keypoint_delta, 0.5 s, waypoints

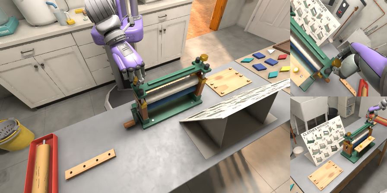R -53 313 348, 0 100 0, 63 0 -78, 24, tips 15 27 122, 23 67 123, 5 65 123, -8 28 65, -17 31 57. Base. Camera 586, -6 76 65, 100 7 0

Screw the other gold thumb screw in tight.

R500499502519500491480500504t502528489i498484495m500484493r500501498l501500501
